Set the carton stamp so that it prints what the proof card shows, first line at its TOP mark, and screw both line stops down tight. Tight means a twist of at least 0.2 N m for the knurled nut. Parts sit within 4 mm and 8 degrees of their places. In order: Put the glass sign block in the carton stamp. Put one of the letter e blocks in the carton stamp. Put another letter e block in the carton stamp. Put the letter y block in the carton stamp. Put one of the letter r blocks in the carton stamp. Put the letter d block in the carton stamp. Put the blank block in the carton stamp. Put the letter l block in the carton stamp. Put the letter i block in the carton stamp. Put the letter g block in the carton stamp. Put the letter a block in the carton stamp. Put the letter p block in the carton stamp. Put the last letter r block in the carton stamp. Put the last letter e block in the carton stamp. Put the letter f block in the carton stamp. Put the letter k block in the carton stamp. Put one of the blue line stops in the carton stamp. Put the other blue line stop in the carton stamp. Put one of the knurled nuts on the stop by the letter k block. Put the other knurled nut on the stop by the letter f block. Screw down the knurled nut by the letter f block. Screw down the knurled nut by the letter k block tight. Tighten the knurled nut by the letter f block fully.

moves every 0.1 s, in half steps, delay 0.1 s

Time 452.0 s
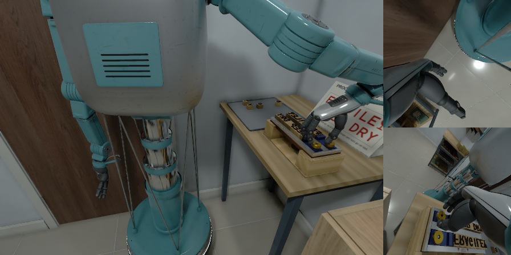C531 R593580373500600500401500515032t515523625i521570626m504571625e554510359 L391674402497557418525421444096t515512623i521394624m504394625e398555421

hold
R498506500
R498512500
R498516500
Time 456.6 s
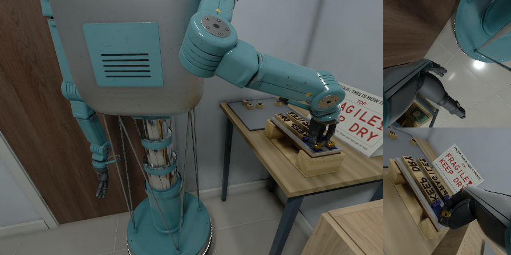C531 R592584374500600500587500549016t516531624i521561626m504564625e507509353 L391674402497557418525421444096t515512623i521394624m504394625e398555421

R500502498498560500500t501514496m500493497e472528520
R500500498498546500500e482528519 Le497500488
R500500498500530500500
R500500498500514500500
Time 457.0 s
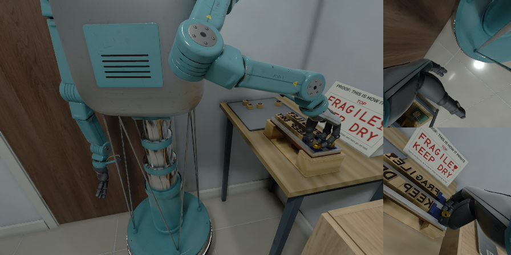C531 R593584374500600500600500509016t515531624i522561626m504564625e501514356 L391674402497557418525421444096t515512623i521394624m504394625e397555419

Re500500500
hold
hold
hold
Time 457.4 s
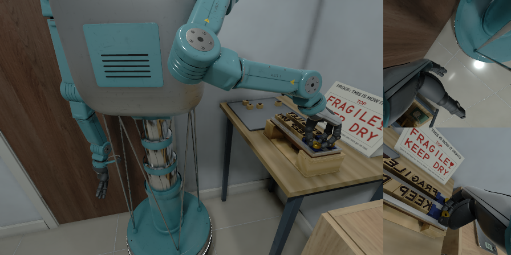C531 R593584374501600501600499503016t515531624i522561625m504563625e501515357 L391674401497557418525421444096t515512623i521394624m504394625e397555420

Rt501508498i499495498m500497499
Rt500499500i500499500m500499500
Ri500501500m500501500
Rt500498500i500501500m500502500
Rt500498500i500502500m500502500
Rt500497500i500502500m500503500
Rt500494500i500508500m500506500
